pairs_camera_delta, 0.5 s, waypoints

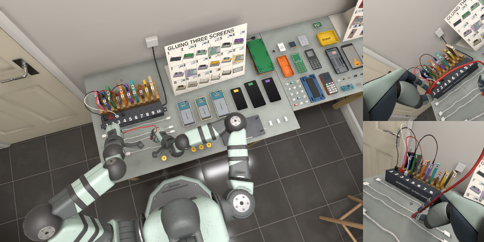R -145 81 1189, -50 28 82, -26 -95 16, 0, tips 13 32 104, 14 46 105, 5 37 58, -8 35 51. L -244 51 968, 1 20 98, 41 89 -19, 4, tips 12 -27 105, 13 -51 105, 5 -37 52, -8 -36 47. Base. Camera 1253, 2 -26 -96

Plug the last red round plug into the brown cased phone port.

R: position x=-9 y=-136 z=-68 rotation rx=+3.7 ry=+12.3 rz=-8.8 thumb thumb_x=+0 thumb_y=+2 thumb_z=-1 index index_x=+0 index_y=-2 index_z=-1 middle middle_x=+0 middle_y=+0 middle_z=+0 ring ring_x=+0 ring_y=+0 ring_z=+0 | L: position x=-23 y=-4 z=+91 rotation rx=+12.8 ry=+9.6 rz=-22.5 grip=-4 thumb thumb_x=+2 thumb_y=-10 thumb_z=-3 index index_x=+1 index_y=+9 index_z=-3 middle middle_x=+0 middle_y=+0 middle_z=+0 ring ring_x=+0 ring_y=+0 ring_z=+0 | base forward=+0 left=+0 turn_left=+0.0
